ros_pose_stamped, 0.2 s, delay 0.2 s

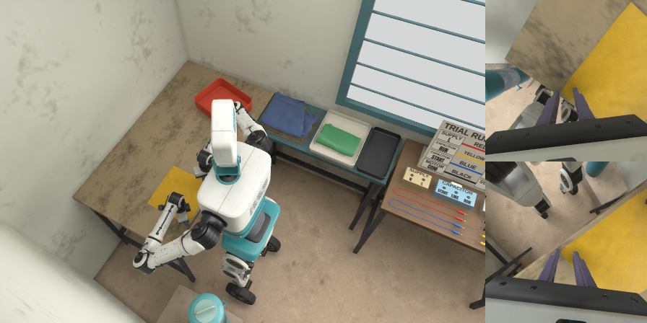R 300 -130 828, 2 2 -100, 72 69 3, 34. L 303 112 828, 2 -2 -100, 69 -72 3, 34. Base. Camera -357 589 2596, 27 -45 -85, -89 -46 -4
right_pose: {position: {x: 0.3001, y: -0.1305, z: 0.8278}, orientation: {x: 0.392, y: 0.920, z: 0.014, w: 0.003}}
right_gripper: {position: 0.0339}
left_pose: {position: {x: 0.3028, y: 0.1117, z: 0.8281}, orientation: {x: 0.927, y: 0.374, z: 0.005, w: 0.012}}
left_gripper: {position: 0.0341}
base: {forward: 0.0000, left: 0.0000, turn_left: 0.000}

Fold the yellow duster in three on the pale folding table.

right_pose: {position: {x: 0.3000, y: -0.1304, z: 0.8147}, orientation: {x: 0.392, y: 0.920, z: 0.013, w: 0.002}}
left_pose: {position: {x: 0.3029, y: 0.1116, z: 0.8141}, orientation: {x: 0.927, y: 0.374, z: 0.003, w: 0.012}}
